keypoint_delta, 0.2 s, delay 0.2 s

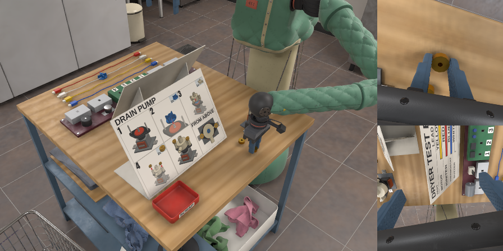R -95 479 1199, 0 100 0, -82 0 57, 110. L 248 927 939, 0 100 0, -66 0 -75, 25. Base. Camera 948, 0 65 76, 100 0 0

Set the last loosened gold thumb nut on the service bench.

R500500500 L500503499490501489509501512 B500500500
